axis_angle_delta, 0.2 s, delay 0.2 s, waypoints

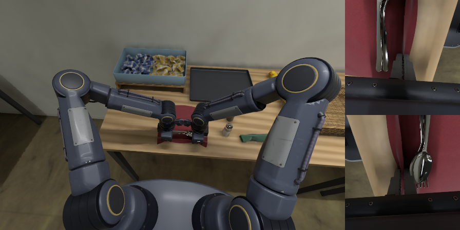R 387 -77 13, -1 0 -100, 100 0 -1, 6. L 388 58 13, 0 0 -100, -100 1 0, 2. Base. Head 5 55. Camera 44 6 712, 57 5 -82, 9 -100 0

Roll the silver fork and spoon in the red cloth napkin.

right position: 0.4 0.0 1.2; rotation: 0.11 0.99 0.01 2.5; gripper: 0.6
left position: 0.4 -0.1 1.1; rotation: -0.09 0.99 0.10 2.8; gripper: 0.0
base: 0.0 0.0 0.0
head: 0.7 0.0
